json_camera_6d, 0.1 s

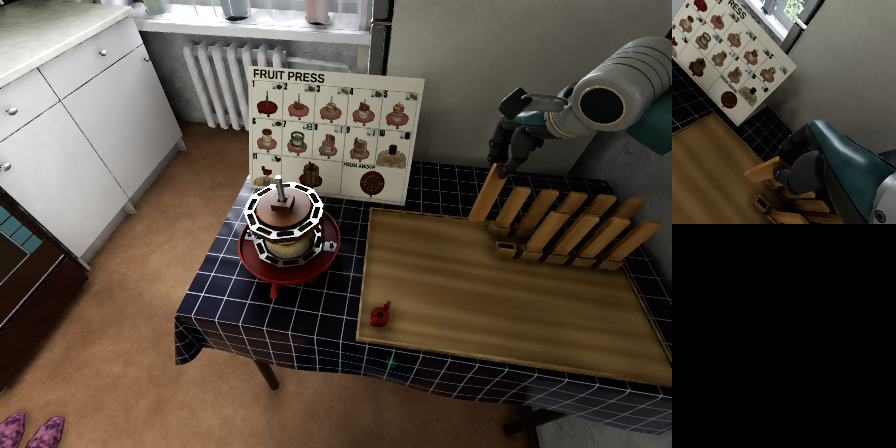R 286 -98 551, 1 65 76, -6 -76 64, 5, tips 16 36 124, 23 56 125, 5 54 125, -10 43 56, -22 42 51. Base. Camera 600, 0 -65 -76
{"arm": {"position": [0.286, -0.098, 0.551], "rotation": [-0.998, 0.055, -0.031, -0.062, -0.762, 0.645], "gripper": 0.005, "thumb": [0.016, 0.036, 0.124], "index": [0.023, 0.056, 0.125], "middle": [0.005, 0.054, 0.125], "ring": [-0.010, 0.043, 0.056], "little": [-0.022, 0.042, 0.051]}, "base": [0.000, 0.000, 0.000]}

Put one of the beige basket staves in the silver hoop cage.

{"arm": {"position": [0.221, -0.114, 0.550], "rotation": [-0.980, 0.154, -0.125, -0.198, -0.748, 0.634], "gripper": 0.000, "thumb": [0.017, 0.056, 0.116], "index": [0.021, 0.046, 0.121], "middle": [0.005, 0.043, 0.120], "ring": [-0.010, 0.043, 0.056], "little": [-0.021, 0.042, 0.051]}, "base": [0.000, 0.000, 0.000]}
